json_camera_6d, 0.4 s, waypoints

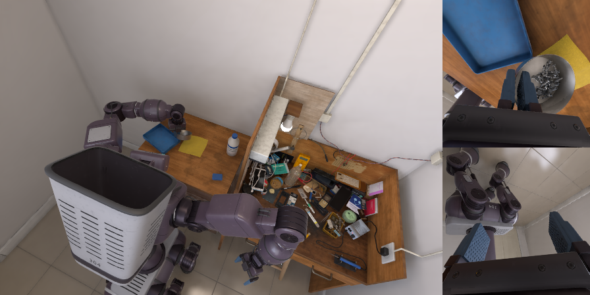R 106 597 1086, -49 71 51, 37 70 -61, 94. L -272 -88 1371, -19 63 76, 93 -12 34, 8. Camera 2006, 8 -60 -80
{"right": {"position": [0.106, 0.597, 1.086], "rotation": [0.787, 0.109, 0.608, 0.373, 0.701, -0.608], "gripper": 0.094}, "left": {"position": [-0.272, -0.088, 1.371], "rotation": [-0.303, -0.770, 0.561, 0.933, -0.121, 0.338], "gripper": 0.008}}

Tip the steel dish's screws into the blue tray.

{"right": {"position": [0.107, 0.597, 1.086], "rotation": [0.787, 0.109, 0.607, 0.373, 0.701, -0.609], "gripper": 0.094}, "left": {"position": [-0.354, -0.068, 1.341], "rotation": [-0.544, -0.568, 0.618, 0.825, -0.229, 0.516], "gripper": 0.000}}
